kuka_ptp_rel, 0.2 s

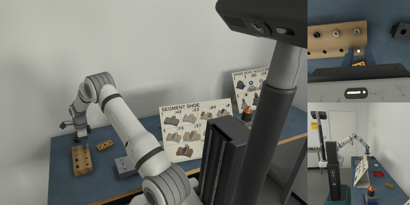R joints 70 55 78 1 47 -72, 280 -607 50, 1 -1 -100, 2 -100 1, 28. Torso joints 588. Base. Camera 242 382 806, -31 -82 -47, -93 36 0

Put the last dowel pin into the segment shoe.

PTP_REL {A1 0.01, A2 0.08, A3 -0.07, A4 0.01, A5 -0.01, A6 0.00}
GRIP(0.4)
